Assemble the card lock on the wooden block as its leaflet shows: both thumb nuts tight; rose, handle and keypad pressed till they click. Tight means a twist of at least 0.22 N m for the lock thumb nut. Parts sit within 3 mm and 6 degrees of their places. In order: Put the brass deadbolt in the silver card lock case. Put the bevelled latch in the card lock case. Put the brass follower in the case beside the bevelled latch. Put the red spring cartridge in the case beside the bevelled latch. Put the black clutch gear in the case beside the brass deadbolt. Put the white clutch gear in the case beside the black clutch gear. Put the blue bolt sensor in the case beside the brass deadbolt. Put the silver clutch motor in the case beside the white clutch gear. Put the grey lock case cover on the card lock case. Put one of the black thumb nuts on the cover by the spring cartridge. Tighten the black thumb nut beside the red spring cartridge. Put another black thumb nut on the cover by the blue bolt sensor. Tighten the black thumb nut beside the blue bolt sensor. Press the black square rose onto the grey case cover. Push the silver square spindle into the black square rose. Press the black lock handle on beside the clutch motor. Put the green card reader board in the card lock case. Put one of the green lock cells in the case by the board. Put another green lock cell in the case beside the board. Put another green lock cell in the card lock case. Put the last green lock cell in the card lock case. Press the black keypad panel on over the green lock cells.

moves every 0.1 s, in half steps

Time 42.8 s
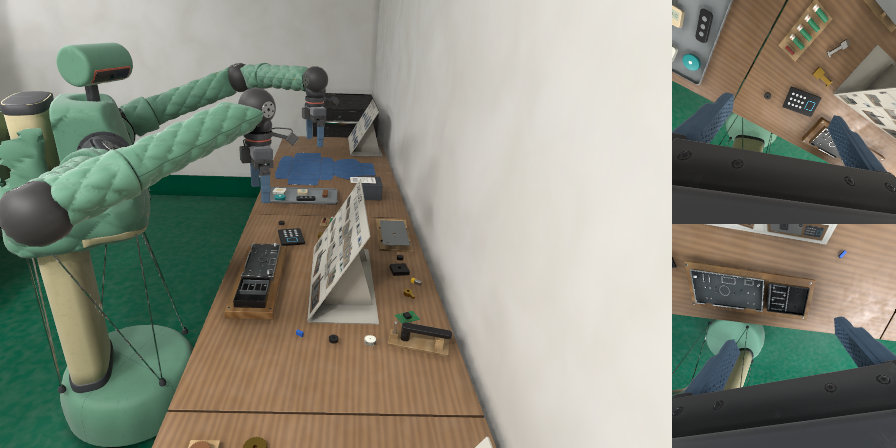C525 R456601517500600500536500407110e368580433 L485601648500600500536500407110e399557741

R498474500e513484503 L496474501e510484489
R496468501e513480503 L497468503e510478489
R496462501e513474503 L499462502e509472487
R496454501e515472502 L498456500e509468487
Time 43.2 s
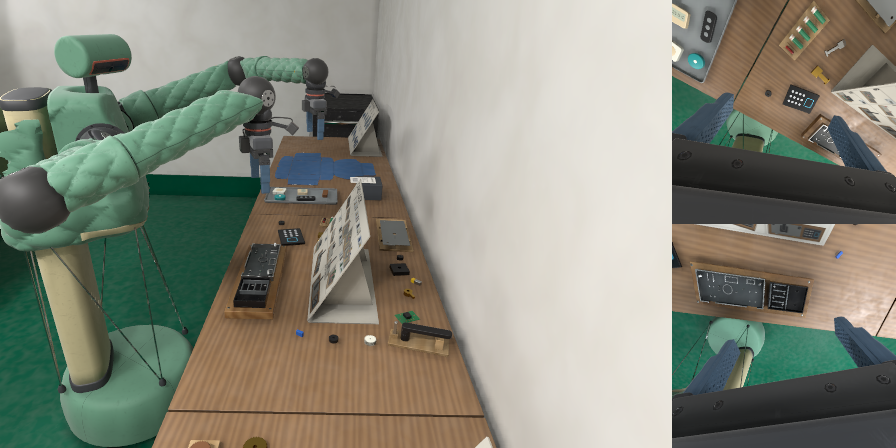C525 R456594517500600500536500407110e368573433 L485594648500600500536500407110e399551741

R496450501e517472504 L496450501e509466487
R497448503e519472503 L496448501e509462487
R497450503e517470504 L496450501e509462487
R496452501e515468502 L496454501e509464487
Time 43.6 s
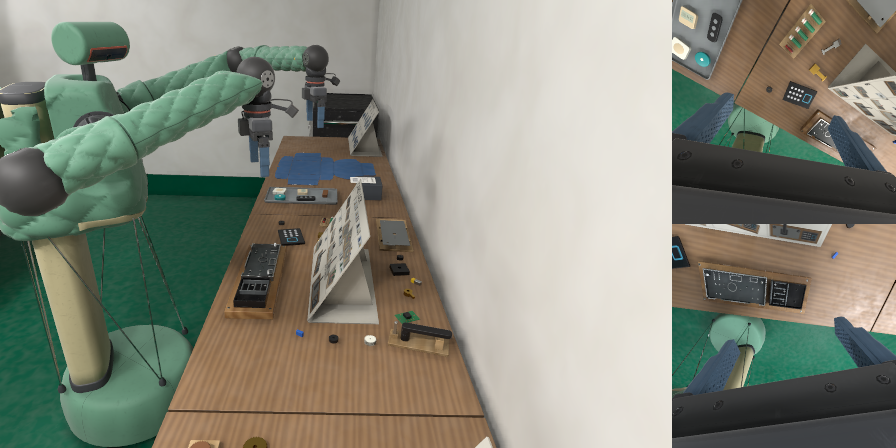C525 R456584517500600500536500407110e368565433 L485583648500600500536500407110e399541741

R496458501e513470503 L496458501e509468487
R496460501e515472502 L496460501e511470487
R498458500e515472502 L496458501e512468489
R498456500e515466502 L496456501e510466489
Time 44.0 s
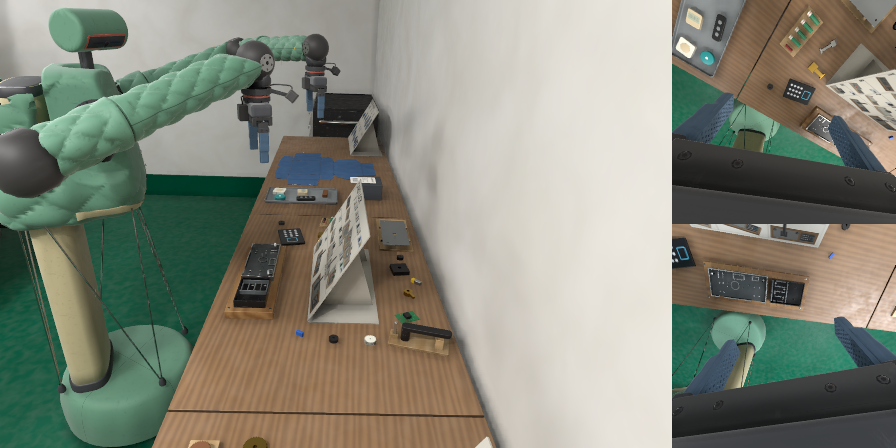C525 R456575517500600500536500407110e368556433 L485575648500600500536500407110e399533741

R496454501e513466503 L497454503e509464487
R494454501e515470502 L497456503e509466487
R497456503e515470502 L496456501e511468487
R497456503e516470504 L498456500e511468487
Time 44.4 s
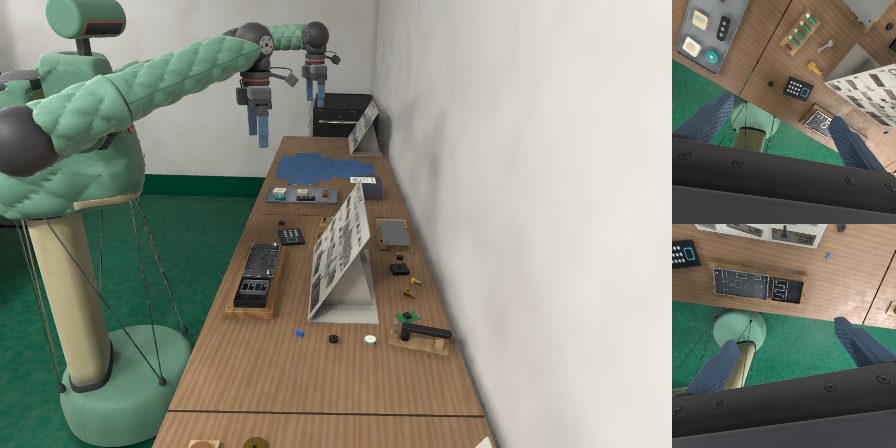C525 R456566517500600500536500407110e368547433 L485566648500600500536500407110e399524741

R496460501e515472502 L498460500e511470487
R496458501e515470502 L496458501e511466487
R496452501e515466502 L496452501e509462487
R496454501e515468502 L497454503e509464487
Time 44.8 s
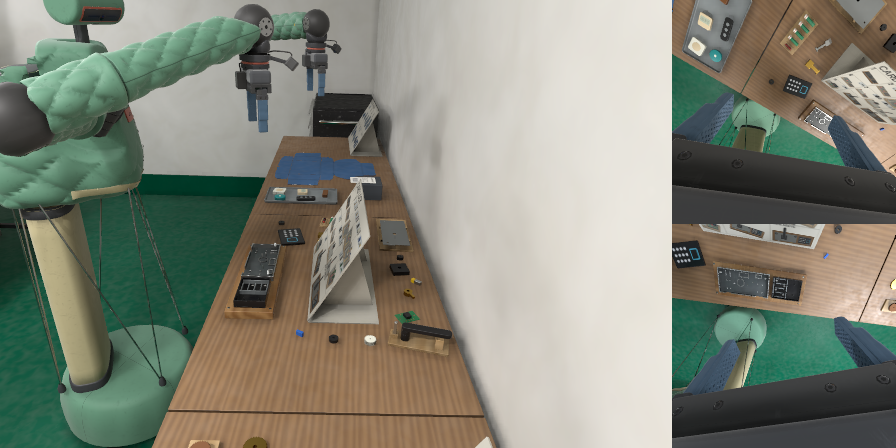C525 R456557517500600500536500407110e368538433 L485556648500600500536500407110e399514741

R496456501e515470502 L494458501e511468487
R496454501e517470504 L496456501e511468487
R496454501e515468502 L496454501e511466487
R496456501e515468502 L496456501e511466487
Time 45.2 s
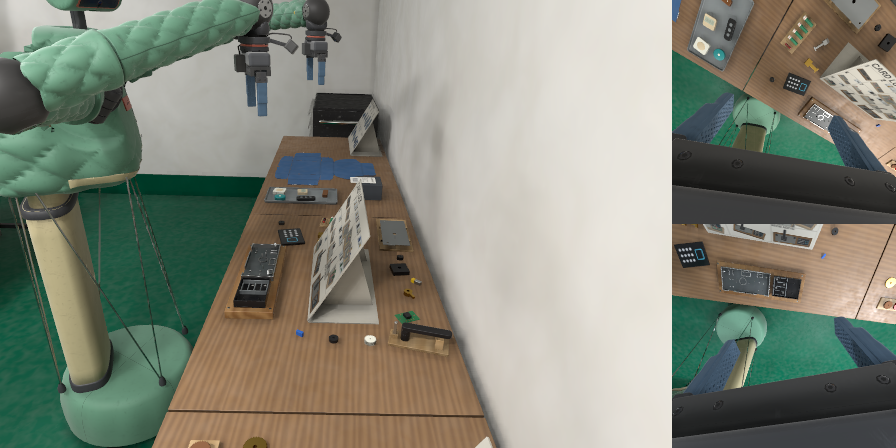C525 R456548517500600500536500407110e368529433 L485548648500600500536500407110e399506741

R496454501e517468504 L497454503e511464487
R496452501e517466504 L497452503e511462487
R497452503e516464504 L496452501e511462487
R497452503e517466504 L496454501e511464485
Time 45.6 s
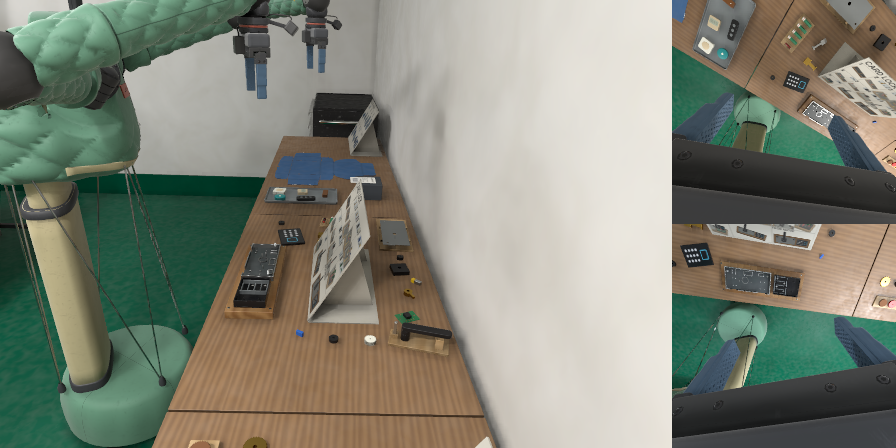C525 R456538517500600500536500407110e368519433 L485538648500600500536500407110e399496741

R496452501e517472504 L496454501e511464485
R496456501e517474502 L496456501e511468487
R496458501e515470502 L496456501e511468487
R496458501e515470502 L497456503e511466487
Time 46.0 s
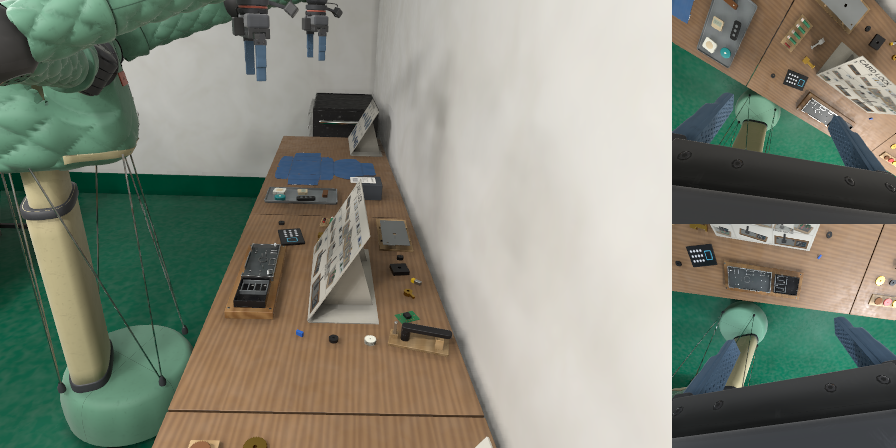C525 R456529517500600500536500407110e368510433 L485529648500600500536500407110e399487741

R496456501e515470502 L497456503e511466487
R496452501e517468504 L496454501e511464487
R494452501e517466504 L494454501e511464485
R494456501e517470504 L496458501e511466485
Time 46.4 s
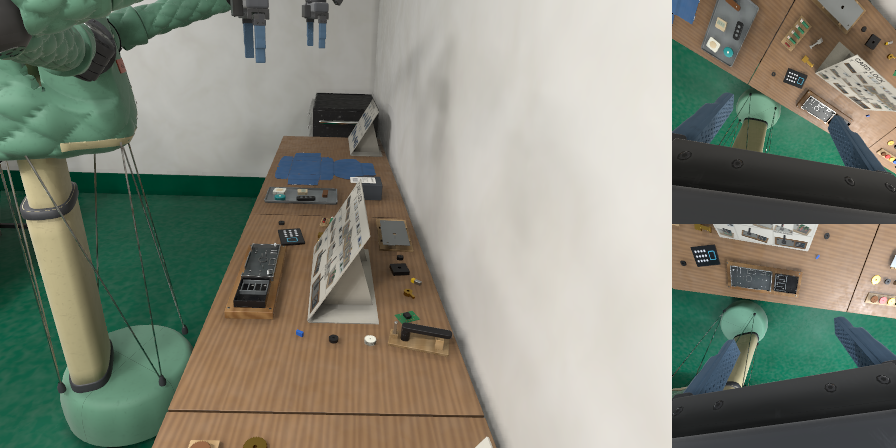C525 R456521517500600500536500407110e368500433 L485520648500600500536500407110e399477741

R496464501e515472502 L497464503e513472486
R499468502e513470503 L496468501e513474486
R497476503e515480502 L496478501e511484487
R494484501e517498502 L497486503e511496487
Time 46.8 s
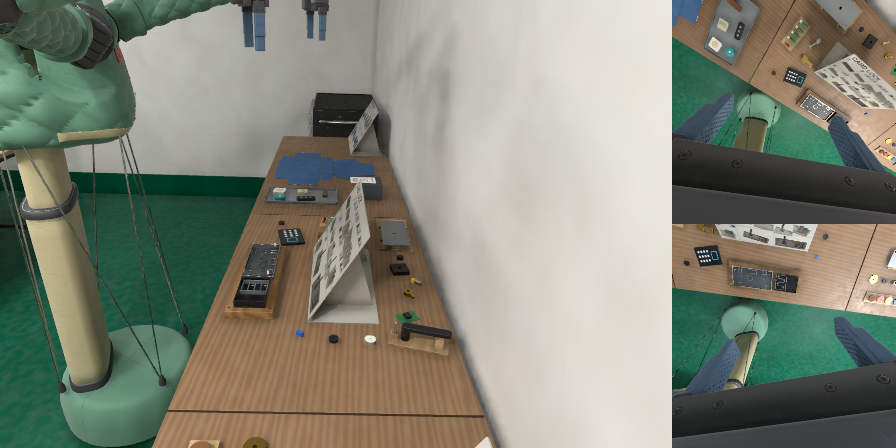C525 R456515517500600500536500407110e367492433 L485514648500600500536500407110e399470741

hold
L496494501
hold
hold
hold
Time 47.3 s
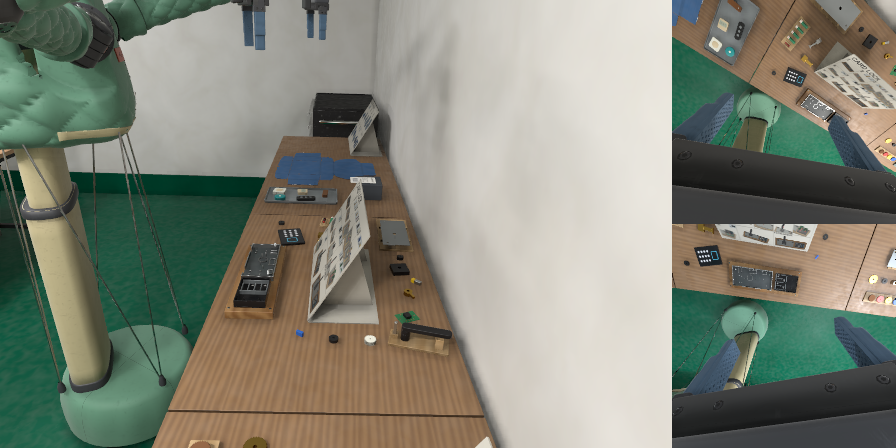C525 R456514517500600500536500407110e367491433 L485514648500600500536500407110e399470741

B501499499
B503495497
B505490493
B508485490
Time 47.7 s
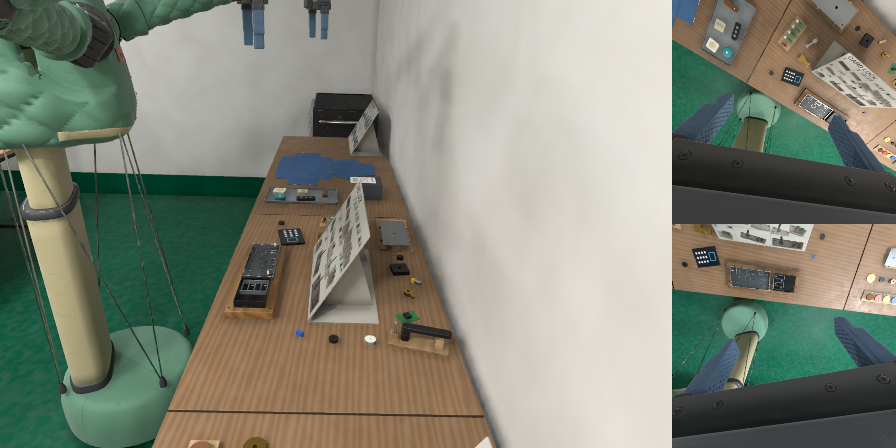C525 R457514513500600500534500406110e367491430 L488514644500600500534500406110e402470738

B512480486
B514475482
B516471480
B518467478
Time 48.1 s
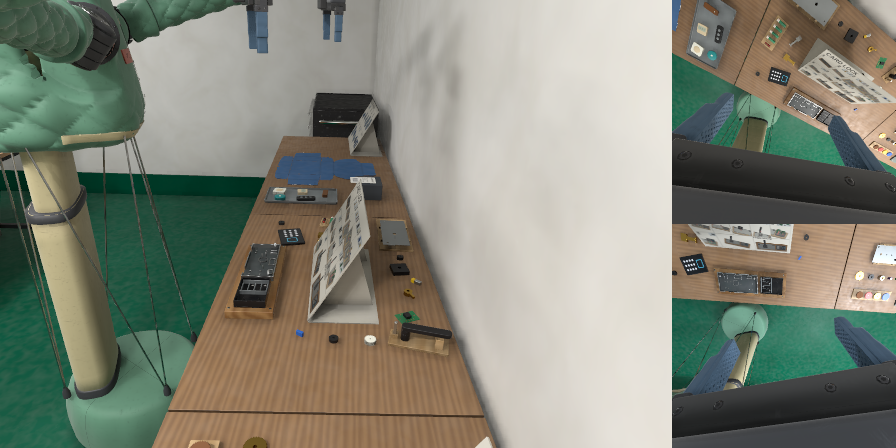C525 R462514495500600500529500404110e366491419 L500514623500600500529500404110e418470724

B520464475
B522461472
B522459471
R496496501 B523457470
